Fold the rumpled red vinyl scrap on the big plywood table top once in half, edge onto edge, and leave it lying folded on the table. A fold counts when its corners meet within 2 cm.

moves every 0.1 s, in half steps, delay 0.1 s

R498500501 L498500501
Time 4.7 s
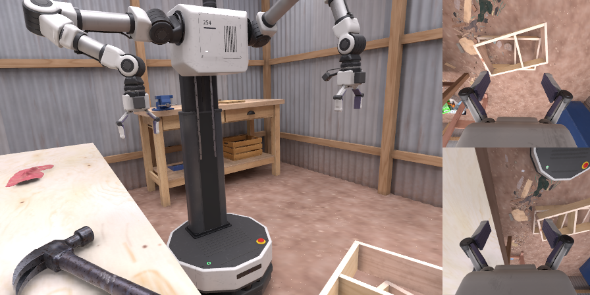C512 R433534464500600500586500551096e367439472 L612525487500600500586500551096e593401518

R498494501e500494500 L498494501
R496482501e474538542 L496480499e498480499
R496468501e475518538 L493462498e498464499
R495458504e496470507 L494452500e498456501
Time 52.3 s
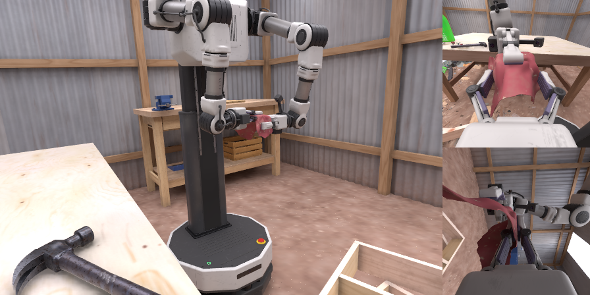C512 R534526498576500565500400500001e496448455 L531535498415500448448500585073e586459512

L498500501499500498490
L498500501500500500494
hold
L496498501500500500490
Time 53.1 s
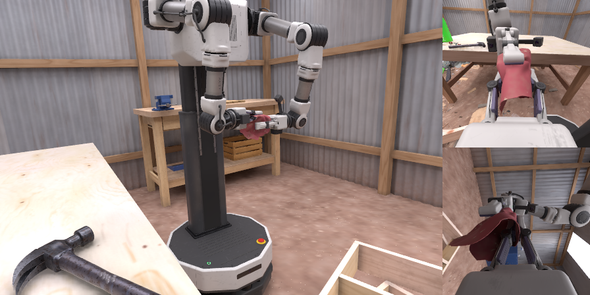C512 R534526498576500565500400500002e496448455 L530535498414500449449500586040e585459512

hold
hold
R498500501511500509500 L496500501500496500500
R498500499524500520500 L496500501499494498500
R498498499536500532500 L499500502499494498500
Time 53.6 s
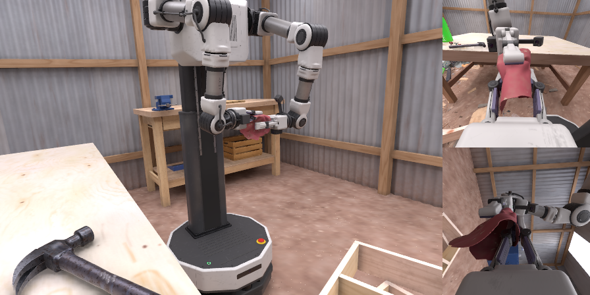C512 R534526498576500565503400497002e496448455 L530535498414500448448500586038e585459512

R498500501546500539500 L501502502500494500500
R498500501549500542500 L501502504500492500500
R498500501549500540500 L501502504500492500500
R496500501549500542500 L501502504500492500500
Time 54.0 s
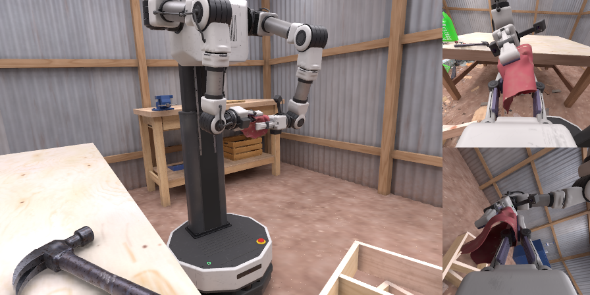C512 R534526498576500565529410467001e496448455 L531536499417500444444500583038e585460512

R496500501549500542500 L499502502500492500500
R498500501549500542500 L499502502500492500500
R498500501549500540500 L501502504500492500500
R496498501549500540500 L501500504500492500500
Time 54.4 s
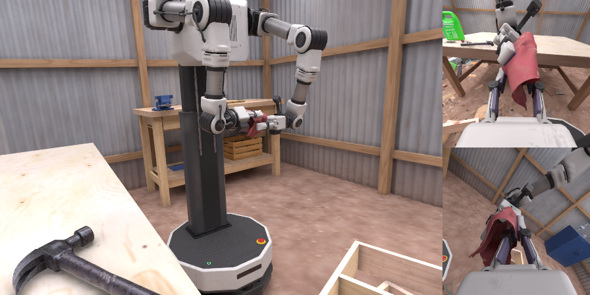C512 R534526498575500566553442439001e496448455 L531536499421500439439500579038e585461513

R496498501547500541500 L501502504500492500503
R498500501538500533500
R498500501527500524500 L499500502499496498500
R498500501516500512500 L498500501
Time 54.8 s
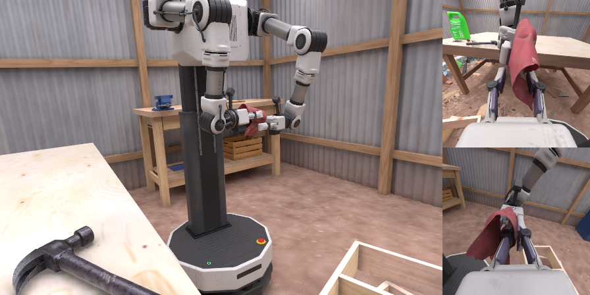C512 R534526498575500566565482426001e496448455 L532537500424500435435500576041e585462513

hold
hold
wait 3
L491496505501500502511
L485492506
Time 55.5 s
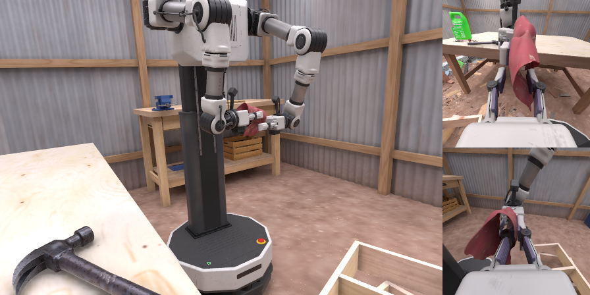C512 R534526498575500566565491425001e496448455 L532537500424501434434500576041e585462513

L485488504
L485488500
L484492496
L483494492
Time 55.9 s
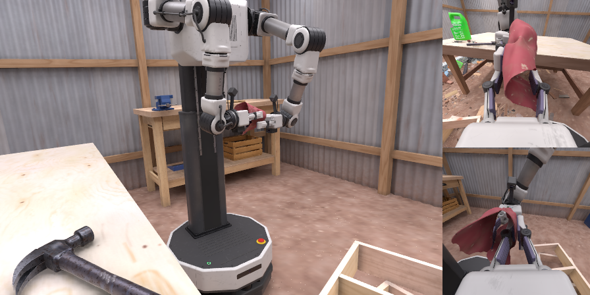C512 R534526498575499566565491425001e496448455 L529535501425500434434500575052e583461512

L488496493
L493498496
L495500497
hold
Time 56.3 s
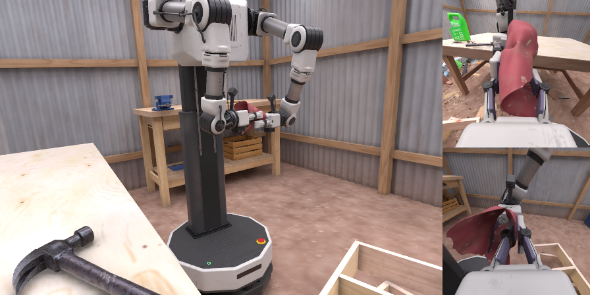C512 R534526498575499566565491425001e496448455 L527534499424500434434500576052e581461510

hold
hold
L502500499
L505500496498500501460
L504500493498502501460
